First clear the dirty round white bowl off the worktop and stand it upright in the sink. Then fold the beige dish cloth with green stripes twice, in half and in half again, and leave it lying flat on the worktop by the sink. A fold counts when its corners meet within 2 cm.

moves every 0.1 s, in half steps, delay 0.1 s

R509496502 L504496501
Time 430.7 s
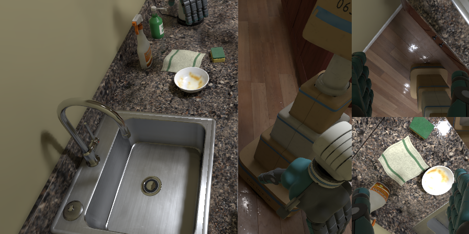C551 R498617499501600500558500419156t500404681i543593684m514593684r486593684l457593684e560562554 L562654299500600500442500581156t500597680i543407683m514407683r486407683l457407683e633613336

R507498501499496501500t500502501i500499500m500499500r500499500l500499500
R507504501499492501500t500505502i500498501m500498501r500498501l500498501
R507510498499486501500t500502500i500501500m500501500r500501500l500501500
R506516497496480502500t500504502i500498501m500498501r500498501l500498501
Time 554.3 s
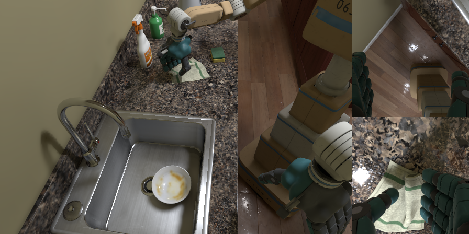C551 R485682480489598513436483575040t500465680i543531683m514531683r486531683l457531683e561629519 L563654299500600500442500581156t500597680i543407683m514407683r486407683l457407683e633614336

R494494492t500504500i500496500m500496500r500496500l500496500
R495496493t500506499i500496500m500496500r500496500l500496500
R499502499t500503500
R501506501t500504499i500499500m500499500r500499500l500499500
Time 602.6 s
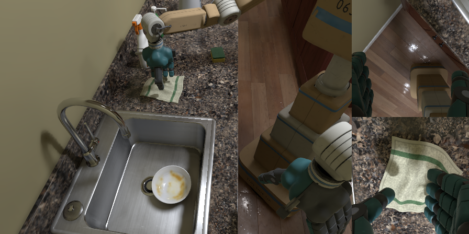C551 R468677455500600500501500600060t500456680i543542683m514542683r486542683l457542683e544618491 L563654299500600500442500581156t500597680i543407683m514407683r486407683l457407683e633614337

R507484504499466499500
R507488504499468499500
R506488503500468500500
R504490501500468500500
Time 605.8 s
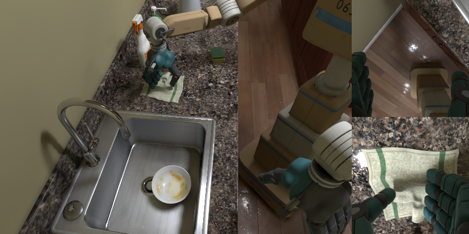C551 R470684459499600500406499534057t500457680i543540683m514540683r486540683l457540683e547622494 L563654299500600500442500581156t500597680i543407683m514407683r486407683l457407683e633614337

R504502501
hold
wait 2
R507498501
R507500501
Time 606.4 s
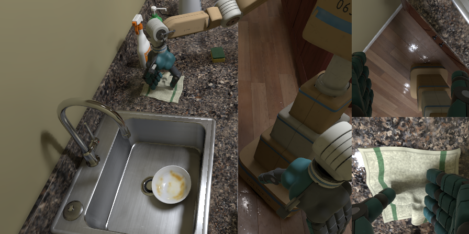C551 R470685459498600500406498534057t500457680i543540683m514540683r486540683l457540683e547622494 L563654299500600500442500581156t500597680i543407683m514407683r486407683l457407683e633614337

R506502503
R506502503
R504502501
R503502500
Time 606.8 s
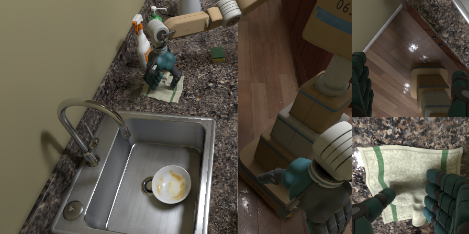C551 R471686459498600500406498534057t500457680i543540683m514540683r486540683l457540683e548623495 L563654299500600500442500581156t500597680i543407683m514407683r486407683l457407683e633614337

R504502498
R506502500
R506502500
hold
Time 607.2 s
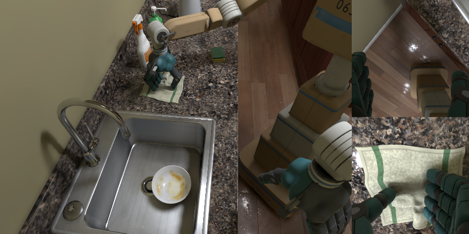C551 R471688459498600500406498534057t500457680i543540683m514540683r486540683l457540683e548623494 L563654299500600500442500581156t500597680i543407683m514407683r486407683l457407683e633614337

R504500501
hold
R504500501
R504496501
Rt500500501
hold
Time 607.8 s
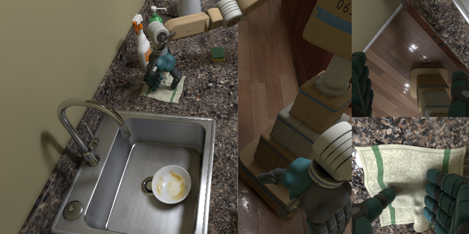C551 R471688459499600500406499534057t500457680i543540683m514540683r486540683l457540683e548623494 L563654299500600500442500581156t500597680i543407683m514407683r486407683l457407683e633614337

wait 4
R504498501
R504500501
hold
R506500500t500502499
R507500498t500505499i500498500m500498500r500498500l500498500
R510500498t500510498i500496500m500496500r500496500l500496500
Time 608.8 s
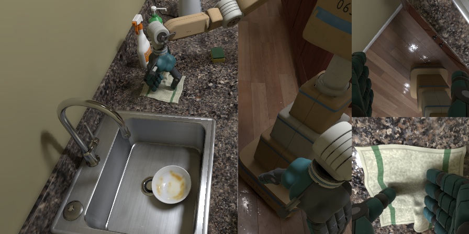C551 R471688459499600500406499534056t500459680i543540683m514540683r486540683l457540683e548623494 L563654299500600500442500581156t500597680i543407683m514407683r486407683l457407683e633614337

R510500498t500515497i500494499m500494499r500494499l500494499
R511500500t500520495i500491499m500491499r500491499l500491499
R511500500i500492499m500492499r500492499l500492499
R510500498t500513497i500492499m500492499r500492499l500492499
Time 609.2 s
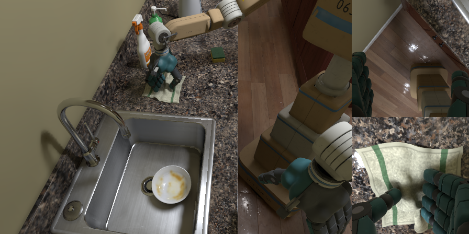C551 R472689459498600500406498534035t500472677i543533683m514533683r486533683l457533683e549624495 L563654299500600500442500581156t500597680i543407683m514407683r486407683l457407683e633614337

R511498497t500506500
R513500498t500502501i500496500m500496500r500496500l500496500
R513500498t500498502
R513500498t500497502
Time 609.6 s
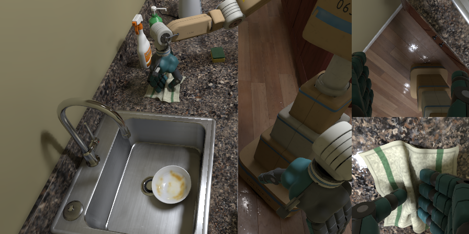C551 R473689458498600500406498534022t500480676i543527682m514527682r486527682l457527682e550625495 L563654299500600500442500581156t500597680i543407683m514407683r486407683l457407683e633614337

Rt500497502i500499501m500499501r500499501l500499501
R510500498
R513502498
Rt500498501i500499500m500499500r500499500l500499500
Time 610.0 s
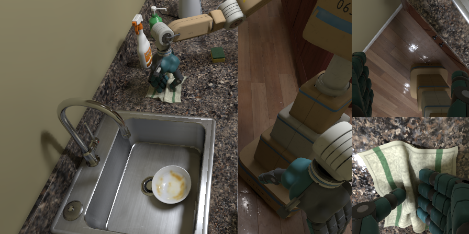C551 R475689458497600501406497534023t500478678i543526683m514526683r486526683l457526683e551626496 L563654299500600500442500581156t500597680i543407683m514407683r486407683l457407683e633614337

Rt500497501
hold
Rt500496502
Rt500496502i500500501m500500501r500500501l500500501
R508502500
R513500498
R517502496t500501500i500498499m500498499r500498499l500498499
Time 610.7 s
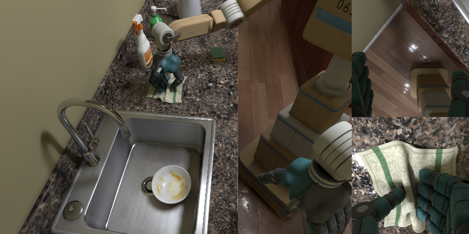C551 R475688458498600500406498534025t500476679i543526683m514526683r486526683l457526683e551626496 L563654299500600500442500581156t500597680i543407683m514407683r486407683l457407683e633614337

R521502495i500497499m500497499r500497499l500497499
R524500495t500504499i500496499m500496499r500496499l500496499
R524500495t500506498i500496499m500496499r500496499l500496499
R522500493t500510497i500495499m500495499r500495499l500495499
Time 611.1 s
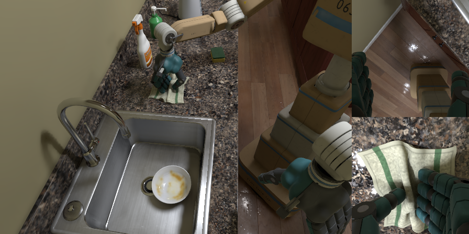C551 R478688457498600501406498534021t500478679i543524683m514524683r486524683l457524683e553628497 L563654299500600500442500581156t500597680i543407683m514407683r486407683l457407683e633614337

R522500493
R522500493t500509497i500495499m500495499r500495499l500495499
R522500493t500506498
R521500495i500496500m500496500r500496500l500496500
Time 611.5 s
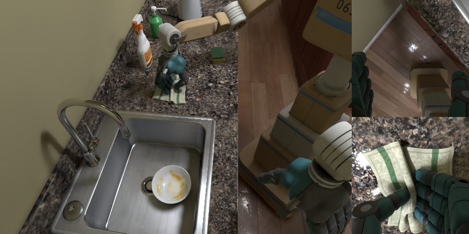C551 R482689455498600501406498534008t500486676i543520682m514520682r486520682l457520682e555630498 L563654299500600500442500581156t500597680i543407683m514407683r486407683l457407683e633614337

R520500496t500502500
R515500498t500501501
R510500498t500500501
Rt500498501
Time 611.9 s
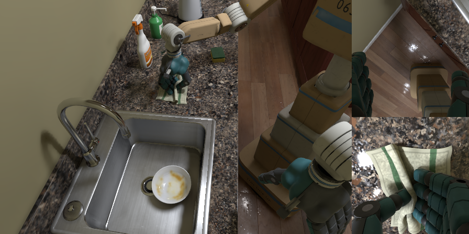C551 R485689454497600501406497534002t500488676i543517682m514517682r486517682l457517682e557632498 L563654299500600500442500581156t500597680i543407683m514407683r486407683l457407683e633614337

Rt500497503i500500501m500500501r500500501l500500501
Rt500495503i500501501m500501501r500501501l500501501
hold
R501500501t500494502i500502501m500502501r500502501l500502501
R499502501t500490502i500505501m500505501r500505501l500505501
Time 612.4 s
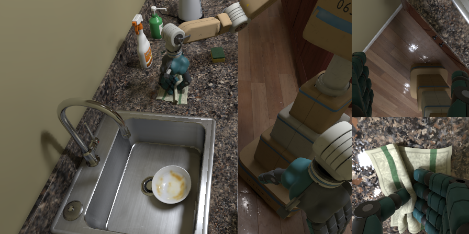C551 R485689454498600501406498534005t500486678i543517683m514517683r486517683l457517683e557632498 L563654299500600500442500581156t500597680i543407683m514407683r486407683l457407683e633614337

R497502503t500489502i500506501m500506501r500506501l500506501
R497502503t500489502i500507501m500507501r500507501l500507501
R496502504t500486502i500509501m500509501r500509501l500509501
R496502504
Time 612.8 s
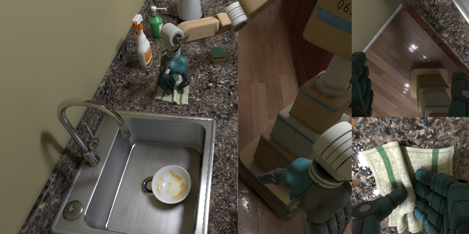C551 R484688454498600500406498534017t500478679i543521683m514521683r486521683l457521683e556631498 L563654299500600500442500581156t500597680i543407683m514407683r486407683l457407683e632614337

R496504504t500484501i500510500m500510500r500510500l500510500
R496504504i500507500m500507500r500507500l500507500
R499504504t500484500i500510499m500510499r500510499l500510499
R499504504
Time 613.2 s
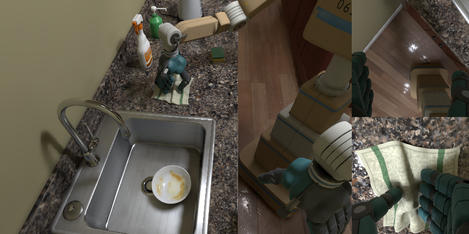C551 R482688455498600500406498534037t500468680i543531684m514531684r486531684l457531684e555630497 L563654299500600500442500581156t500597680i543407683m514407683r486407683l457407683e632614337

R496504504t500485500i500510499m500510499r500510499l500510499
R496502504t500485501i500510500m500510500r500510500l500510500
R500502503t500487500i500508500m500508500r500508500l500508500
R500502503t500489500i500506500m500501500r500501500l500505500
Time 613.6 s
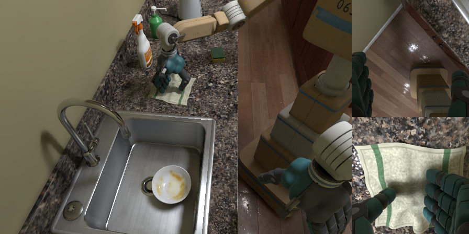C551 R480688456499600500406499534063t500454680i543542683m514542683r486542683l457542683e553629497 L563654299500600500442500581156t500597680i543407683m514407683r486407683l457407683e633614337

Rt500501500i500501500l500500501
R504500501t500512499i500495500m500495500r500495500l500495500
Rt500521498i500492500m500492500r500492500l500492500
Rt500525495i500491499m500491499r500491499l500491499
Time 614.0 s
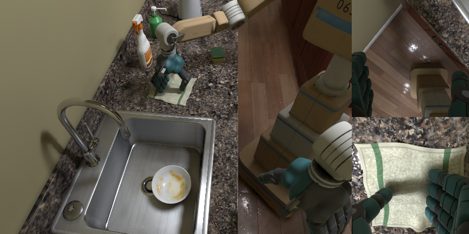C551 R480688456499600500406499534065t500452680i543543683m514543683r486543683l457543683e553629497 L563654299500600500442500581156t500597680i543407683m514407683r486407683l457407683e633614337

Rt500518497i500492499m500492499r500492499l500492499
Rt500509499i500494500m500494500r500494500l500494500
Rt500501501
Rt500498502i500497501m500497501r500497501l500497501
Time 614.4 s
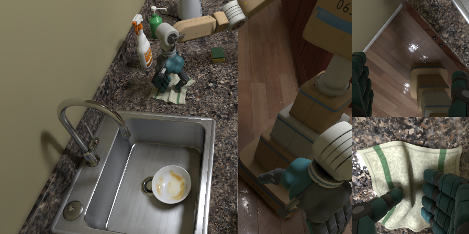C551 R480689456498600500406498534035t500473677i543534682m514534682r486534682l457534682e554629497 L563654299500600500442500581156t500597680i543407683m514407683r486407683l457407683e633614337

Rt500496503
R506494500t500496502
R504488498
R503480500t500498501i500499500m500499500r500499500l500499500
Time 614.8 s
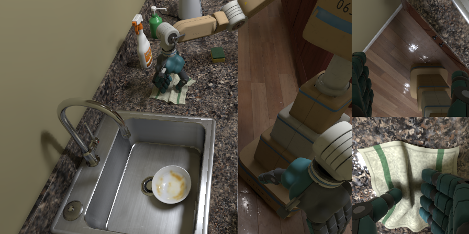C551 R480688456498600500406498534035t500470679i543531683m514531683r486531683l457531683e554629497 L563654299500600500442500581156t500597680i543407683m514407683r486407683l457407683e633614337

R501472501t500498501
R504472504t500496501i500502500m500502500r500502500l500502500
R507474510i500501500m500501500r500501500l500501500
R509476522t500491500i500507500m500507500r500507500l500507500
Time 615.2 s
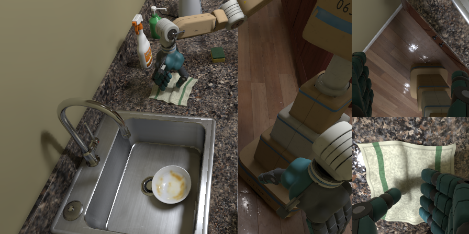C551 R480684456498600500406498534038t500468680i543531683m514531683r486531683l457531683e553628498 L563654299500600500442500581156t500597680i543407683m514407683r486407683l457407683e633614337

R513478531t500496500i500502500m500502500r500502500l500502500
R514484535500498500500t500492500i500507500m500507500r500507500l500507500
R514490535t500497500i500502500m500502500r500502500l500502500
R511494529t500492500i500507500m500507500r500507500l500507500
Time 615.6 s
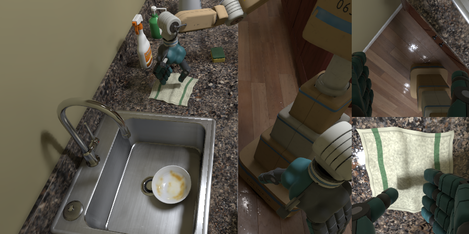C551 R482680463498600501406498533049t500462680i543537683m514537683r486537683l457537683e554627505 L563654299500600500442500581156t500597680i543407683m514407683r486407683l457407683e633614337

R508496527t500497500i500502500m500502500r500502500l500502500
R506496520t500493500i500506500m500506500r500506500l500506500
R506498517
R506498508
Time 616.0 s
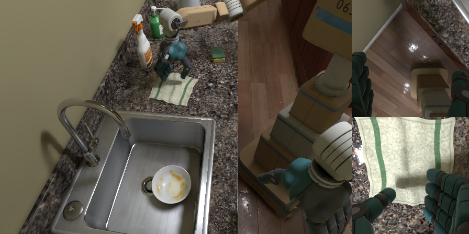C551 R483680468498600500406498533059t500457680i543541683m514541683r486541683l457541683e555627511 L563654299500600500442500581156t500597680i543407683m514407683r486407683l457407683e633614336

hold
hold
hold
R503494494i500500501m500500501r500500501l500500501
R502494489t500500501
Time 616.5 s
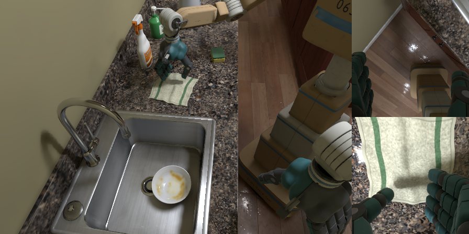C551 R483681469498600501406498533064t500454680i543544683m514544683r486544683l457544683e555627512 L563654299500600500442500581156t500597680i543407683m514407683r486407683l457407683e633614336

R499496480t500503500i500499500m500499500r500499500l500499500
R496496472t500502501i500497500m500497500r500497500l500497500
R493494466t500502500i500498500m500498500r500498500l500498500
R492492465500502500500t500505499i500497499m500497499r500497499l500497499
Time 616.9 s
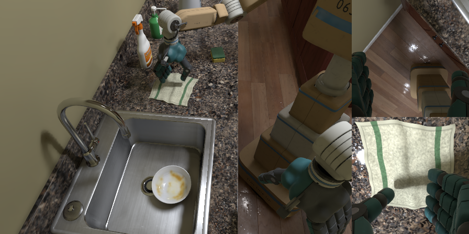C551 R482680464498600501406498533062t500455680i543542684m514542684r486542684l457542684e554627508 L563654299500600500442500581156t500597680i543407683m514407683r486407683l457407683e633614336

R494494468t500501500i500499500m500499500r500499500l500499500
R497494470t500504500i500498500m500498500r500498500l500498500
R501496479t500501500
R501494487t500503500i500499500m500499500r500499500l500499500
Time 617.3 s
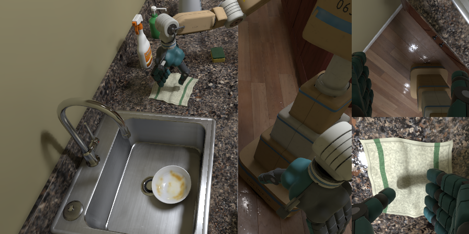C551 R480680457499600501406499534057t500458680i543540684m514540684r486540684l457540684e552627499 L563654299500600500442500581156t500597680i543407683m514407683r486407683l457407683e633614337

R503496494t500499500i500499500m500499500r500499500l500499500
Rt500499500
Rt500499500
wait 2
R503500503
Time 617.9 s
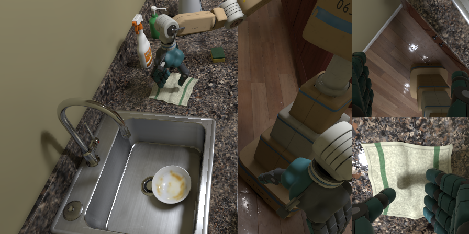C551 R480680456499600500406498534056t500458680i543539684m514539684r486539684l457539684e552627499 L563654299500600500442500581156t500597680i543407683m514407683r486407683l457407683e633614337

R502504504
R502506504
R504506501
R506506500
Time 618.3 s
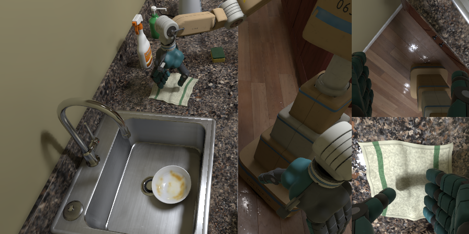C551 R480682457499600500406499534056t500458680i543539684m514539684r486539684l457539684e552627499 L563654299500600500442500581156t500597680i543407683m514407683r486407683l457407683e633614337

R504506501
R504508501
R504508501
R503508500
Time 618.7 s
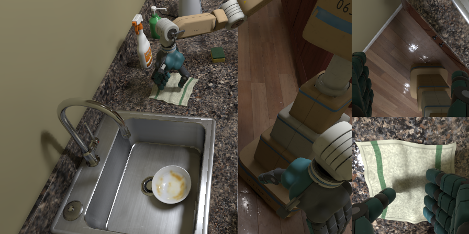C551 R480685457499600500406499534056t500458680i543539684m514539684r486539684l457539684e553628498 L563654299500600500442500581156t500597680i543407683m514407683r486407683l457407683e633614337

R503508500
R504506498
R506504500
R504502501
